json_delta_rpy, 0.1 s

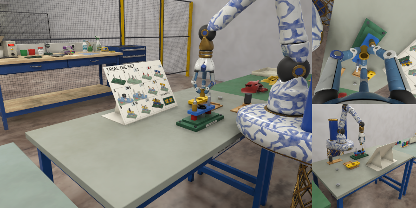R 382 120 179, 0 1 -100, 100 0 0, 19, tips 0 -17 146, 15 8 146, -16 9 146. Base. Camera -200 1027 442, 66 -69 -30, -72 -70 1

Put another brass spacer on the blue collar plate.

{"arm": {"position": {"x": 5.2, "y": -21.6, "z": 4.6}, "grip": 0.03}}
